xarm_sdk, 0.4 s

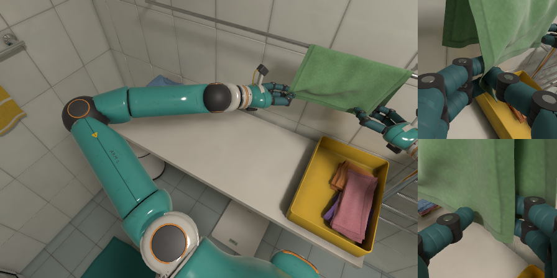R 620 22 1180, 50 85 -15, 82 -52 -22, 25, tips 0 -21 145, 12 21 146, -12 21 146. L 537 216 1202, 80 -52 -28, -49 -85 19, 0, tips 0 6 146, 12 -4 147, -12 -4 147. Base. Camera -7 93 1667, 48 37 -79, 58 -81 -2
right.set_servo_cartesian([619.7, 21.9, 1179.8, -123.2, -74.5, 1.7])
right.set_gripper_position(169)
right.move_thumb(0.0, -21.0, 145.0)
right.move_index(11.5, 21.5, 146.2)
right.move_middle(-11.5, 20.8, 146.3)
left.set_servo_cartesian([536.7, 216.0, 1202.3, 146.0, -70.1, 2.5])
left.set_gripper_position(0)
left.move_thumb(0.0, 5.9, 146.2)
left.move_index(11.5, -4.0, 147.1)
left.move_middle(-11.5, -4.2, 147.4)
base.move(0.0, 0.0, 0.0)

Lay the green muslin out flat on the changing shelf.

right.set_servo_cartesian([618.1, 20.1, 1178.8, -125.0, -74.4, 1.6])
right.set_gripper_position(84)
right.move_thumb(0.0, -14.3, 144.9)
right.move_index(11.5, 14.7, 146.2)
right.move_middle(-11.5, 15.1, 147.0)
left.set_servo_cartesian([536.5, 216.3, 1202.0, 145.9, -70.1, 2.5])
left.move_thumb(0.0, -12.0, 136.6)
left.move_index(11.5, 9.6, 140.5)
left.move_middle(-11.5, 10.0, 140.7)
base.move(0.0, 0.2, 0.0)
